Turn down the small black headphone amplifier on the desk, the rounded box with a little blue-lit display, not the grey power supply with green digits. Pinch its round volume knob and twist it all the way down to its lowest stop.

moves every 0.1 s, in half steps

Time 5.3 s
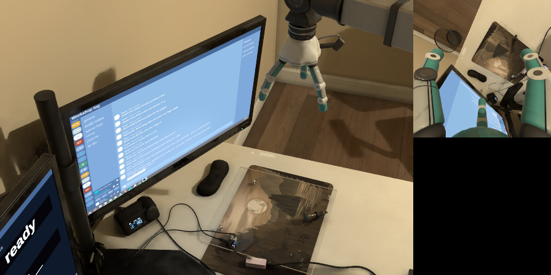C539 R546667502500600501465500406142t500418647i571541647m429541647e565606486

hold
R494500499504498500500t500504500i497498500m503498500
R484500500512494499500t500507500i494497500m506497500
R472498497520490500500t500510500i492495500m508495500
R459494496528484501500t500510500i491495500m509495500
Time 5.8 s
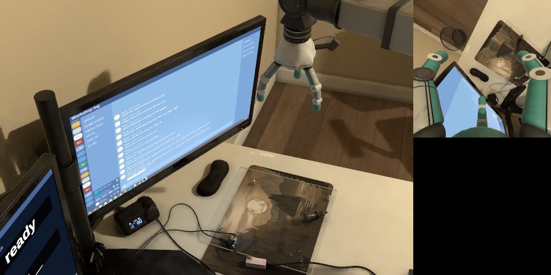C539 R542667502500600510470509405130t500427647i563536647m437536647e562606482

R451490493534480503500t500509500i491495500m509495500
R447484491536480502500t500507500i491495500m509495500
R444480487536480502500t500505500i491495500m509495500
R444478485535478505500t500505500i491495500m509495500
R442474482533476505500t500506500i491495500m509495500
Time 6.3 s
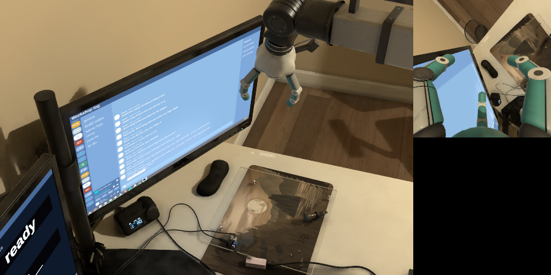C539 R529663501494593536485535408105t500437647i551530647m449530647e554606466

R443470477533476505500t500507500i491495500m509494500
R441468474533476507500t500508500i491495500m509495500
R441464470531476507500t500508500i496498500m504498500
R438462466531474507500t500508500i496498500m503498500
R438460462531474507500t500508500
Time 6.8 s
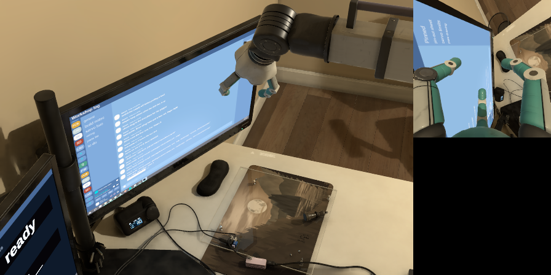C539 R512654493478578559503561421080t500450647i541524647m459524647e549606450

R439460456531472509500t500504499i489493498m511494498
R441458450529472509500t500500499i499499500m501499500
R440456446529472509500t500501500i501500500m500500499
R440454442527472509500i505503500m496502500
R442454437527470509500
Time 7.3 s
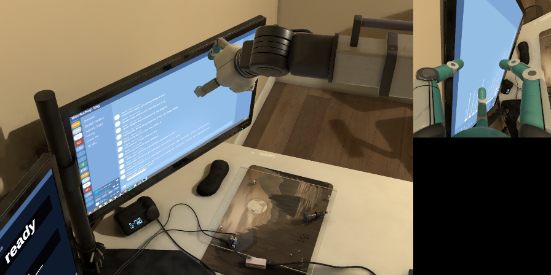C539 R497642480458559568514579440074t500454647i539522647m462522646e547606434

R445454431527470507500
R446454425527470507500
R448454419525468510500
R451454414525468510500
R455454412525468510500
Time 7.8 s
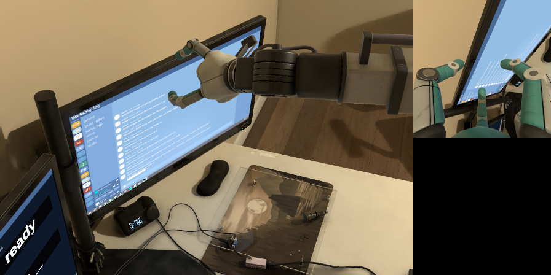C539 R483631460436540566521591465075t500454647i540523646m461522646e547606419

R462460419521472508500
R471468435517478506500
R484480459511486505500
R492490483
hold
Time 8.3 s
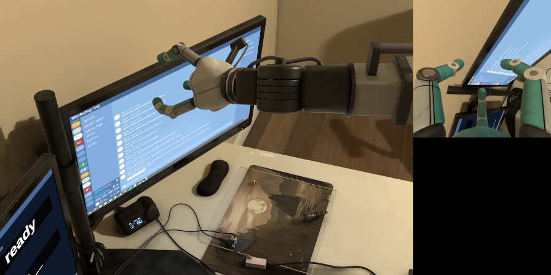C539 R478625448426531560521595477075t500454647i540523646m461522646e548606410

hold
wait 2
R500504500
R500512500e500510500
R500520500e500520500
R500528500e500526502
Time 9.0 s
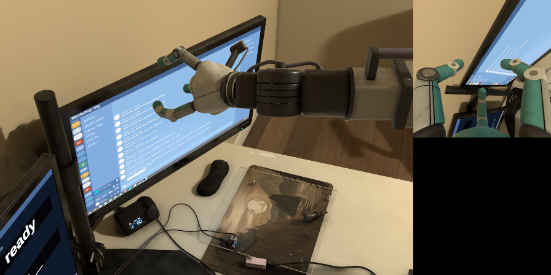C539 R478628448426531560521595477075t500454647i540523646m461522646e548608411

R500534500e500534502
R500542500e500540502
R500550500e500546502
R500556500e500548502
R500562500e498548502
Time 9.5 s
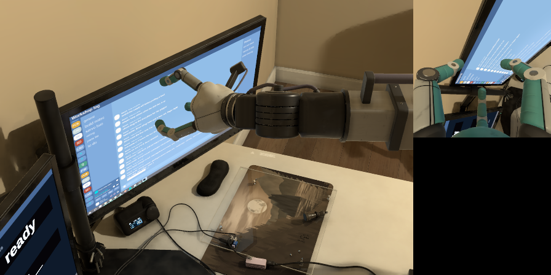C539 R478639448426532560522595477075t500454647i540523646m461522646e548618411

R500560500e498548502
R500556500e500548502
R500552500e500548502
R500554500e500548502
R500554500e500548502
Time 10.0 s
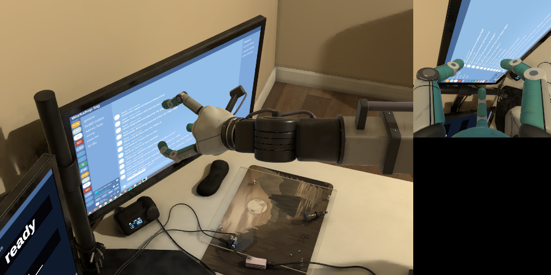C539 R478652448427533560522594476075t500454647i540523646m461522646e548631411

R500554500e500548502
R500554500e500548502
R500554500e500548502
R500554500e500548502
R500554500e500548502
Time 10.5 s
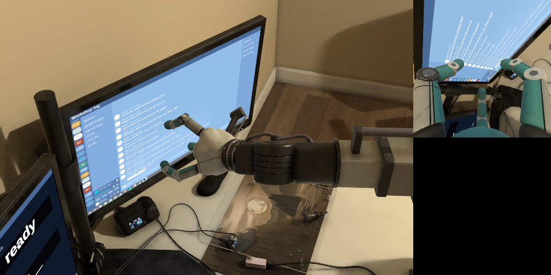C539 R478665448427533560522594476075t500454647i540523646m461522646e548643411

R500554500e500548502
R500556500e500548502
R500552500e500548500
R500552500e502548500
R500552500e502548500
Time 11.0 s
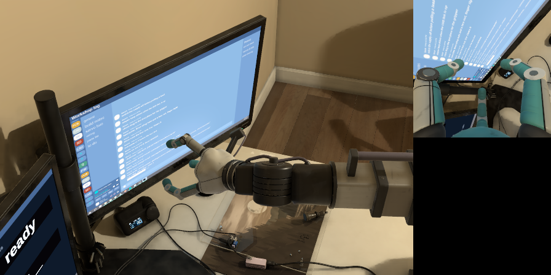C539 R478677448427532560522595476075t500454647i540523646m461522646e548656411

R500554500e500548502
R500556500e500548502
R500556500e500548502
R500552500e500548502
R500552500e502548502
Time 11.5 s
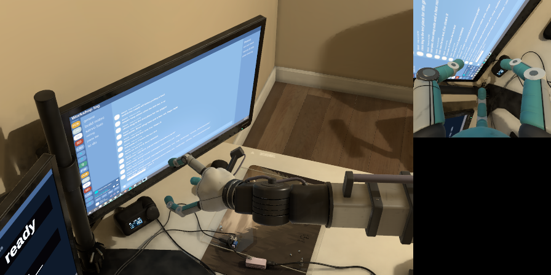C539 R478688448427533560522594476075t500454647i540523646m461522646e548668411

R500554500e502548500
R500554500e500548502
R500554500e500548502
R502554500e500548502
R500554500e500548502
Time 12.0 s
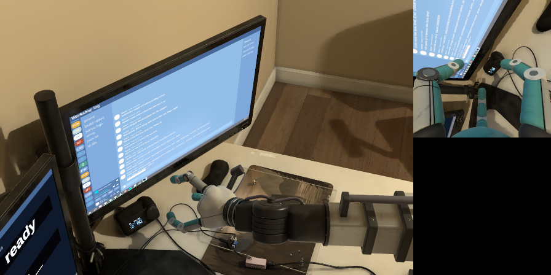C539 R478702448427533560522594476075t500454647i540523646m461522646e548681411

R500554500e500548502
R500550500e500548500
R500542500e504548500
R500534500e502540500
R500524500e502526500
